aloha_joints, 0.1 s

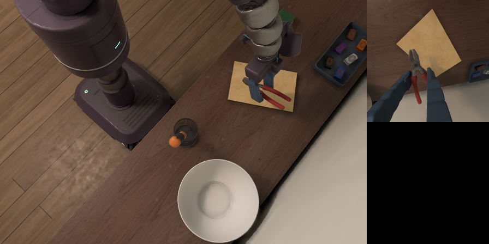R joints -29 19 5 21 -20 8 36, 644 247 108, 30 7 -95, -1 100 7, 45. Torso joints 280. Camera 675 -233 1036, -17 20 -96, 75 66 1
[-0.500, 0.324, 0.092, 0.365, -0.346, 0.134, 0.634, 0.39, 0.280]

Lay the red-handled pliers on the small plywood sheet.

[-0.551, 0.341, 0.080, 0.359, -0.347, 0.128, 0.591, 0.31, 0.280]
